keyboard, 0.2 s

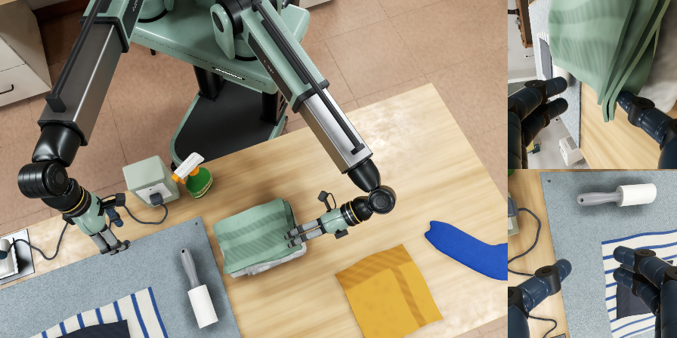R -324 854 154, 22 95 -21, 30 -27 -92, 40, tips 0 -29 146, 12 28 146, -12 28 146. L 91 1020 167, -80 52 -30, 49 85 18, 48, tips 0 33 145, 12 -32 146, -12 -32 147. Camera 2008, -2 94 34, 100 2 0

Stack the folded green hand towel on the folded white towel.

L> d2 s5
